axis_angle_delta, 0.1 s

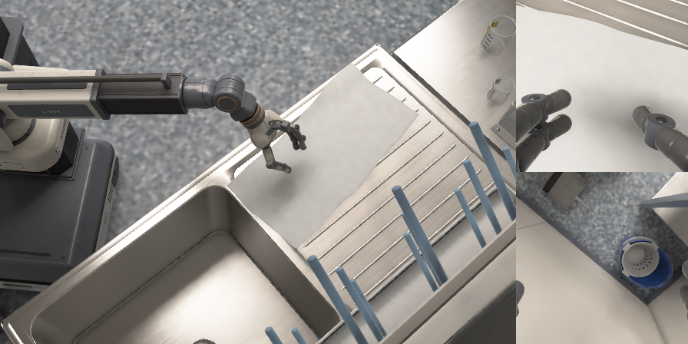R 629 23 1023, 0 0 -100, 0 100 0, 126, tips 0 -75 146, 12 74 147, -12 74 147. L 103 904 967, 22 62 -75, 93 -36 -2, 50, tips 0 34 146, 12 -33 147, -12 -33 147. Camera 808 888 2418, -41 -4 -91, -9 100 0

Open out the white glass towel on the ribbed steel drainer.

right position: 0.0 0.0 0.0; rotation: 0.97 -0.23 0.04 0.1
left position: 4.1 -4.0 -0.1; rotation: -0.40 0.29 -0.87 9.5; gripper: 5.0; thumb: 0.0 0.0 0.0; index: 0.0 0.0 0.0
